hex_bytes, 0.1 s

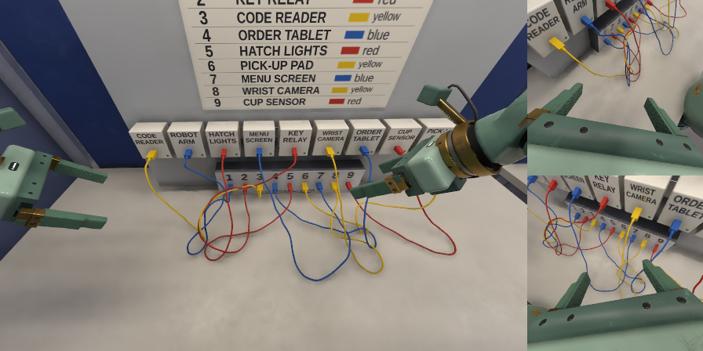R 206 260 259, -37 82 44, 77 0 64, 94. L -303 278 229, 56 76 32, 49 0 -87, 110. Base. Head -3 44. Camera 498, 0 70 72, 100 0 0

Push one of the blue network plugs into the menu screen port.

72988078C87183374F133800800800800800800000800800800800800
